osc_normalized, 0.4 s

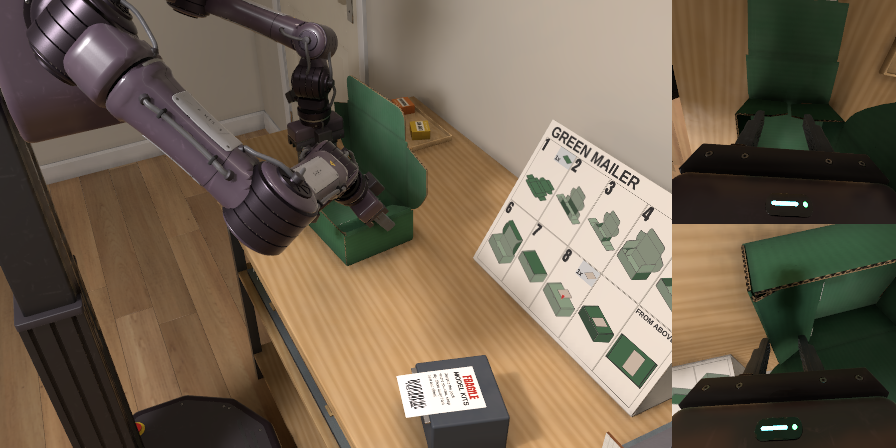R 516 -85 76, 56 22 -80, -11 98 19, 40. L 467 130 78, -1 0 -100, 99 11 -1, 55. Base. Camera 68 -1074 860, 27 76 -59, 92 -38 -6

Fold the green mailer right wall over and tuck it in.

[0.006, 0.006, -0.111, -0.250, -0.026, -0.002, 0.41, 0.003, 0.001, 0.030, 0.000, 0.000, 0.000, 0.01, 0.000, 0.000, 0.000]
